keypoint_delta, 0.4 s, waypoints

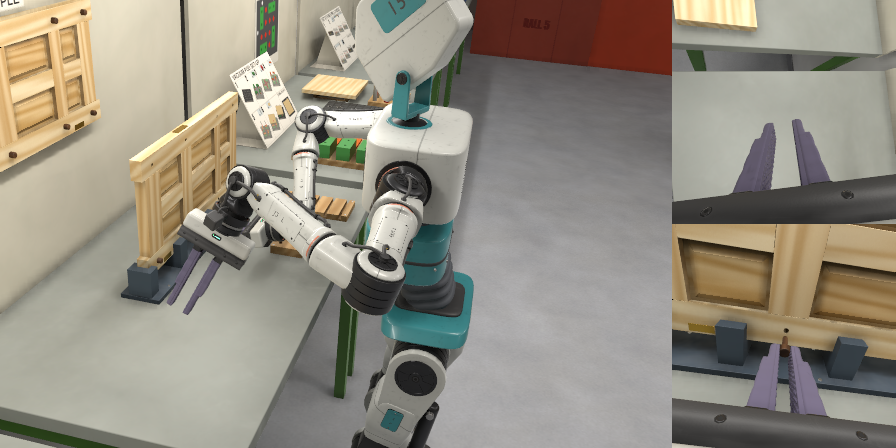R -277 866 1643, -94 26 23, 24 0 97, 13. L -243 724 1096, -45 87 -18, -89 -42 19, 23. Base. Camera 939, 3 45 89, 100 -6 0

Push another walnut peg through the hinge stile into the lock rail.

R488501504503500512497500488 L500500500 B500500500
